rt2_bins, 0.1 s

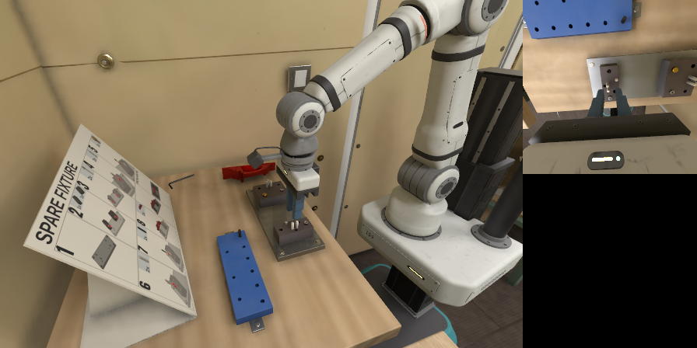R 460 -49 98, 0 -1 -100, -15 -99 1, 20. Camera 722 318 473, -38 -76 -53, -89 46 -2

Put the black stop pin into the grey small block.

0 145 121 126 128 128 128 208
